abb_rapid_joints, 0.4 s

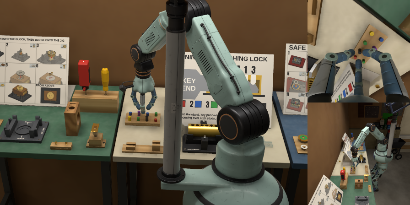R joints -38 41 93 -4 42 41, 425 338 85, 0 -1 -100, 100 1 0, 23, tips 0 -19 147, 17 10 146, -17 10 147. Torso joints 318. Base. Camera -1268 193 1163, 85 5 -53, 7 -100 1
MoveAbsJ [-38.2,41.1,93.4,-4.1,42.5,40.6], vmax, fine, tool0;
g_MoveTo 23.2;
Set_thumb [0.0,-19.5,146.8];
Set_index [17.0,9.7,146.4];
Set_middle [-17.3,9.5,146.5];
Set_torso [318.5];
Set_base [0.0,0.0,0.0];

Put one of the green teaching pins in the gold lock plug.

MoveAbsJ [-39.2,46.9,88.1,-4.2,41.6,41.7], vmax, fine, tool0;
g_MoveTo 23.3;
Set_thumb [0.0,-19.7,146.9];
Set_index [17.1,9.5,146.6];
Set_middle [-17.6,9.6,146.6];
